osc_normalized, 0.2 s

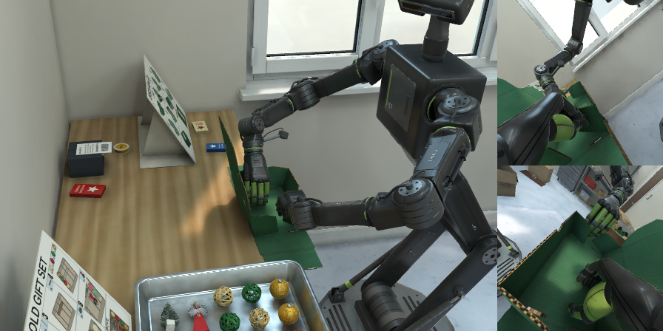R 473 -73 818, 0 0 -100, 0 100 0, 42, tips 15 18 125, 21 76 126, 4 76 125, -13 76 122, -28 78 110. L 408 93 851, -3 -43 -90, 6 90 -43, 0, tips 14 -57 119, 22 -49 125, 4 -50 124, -12 -50 121, -27 -52 109. Base. Camera 806 1357 1791, -17 -85 -51, -98 19 2

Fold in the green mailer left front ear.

[-0.002, 0.002, 0.001, 0.000, 0.000, 0.000, 0.11, 0.000, 0.000, 0.000, 0.000, 0.000, 0.000, 0.000, 0.000, 0.000, 0.000, 0.000, 0.000, 0.000, 0.000, 0.000, -0.001, -0.023, -0.004, 0.037, 0.005, -0.028, 1.00, 0.000, -0.030, -0.014, -0.007, 0.014, -0.008, -0.003, 0.012, 0.000, 0.000, 0.000, 0.000, 0.000, 0.000, 0.000, 0.000, 0.000, 0.000]
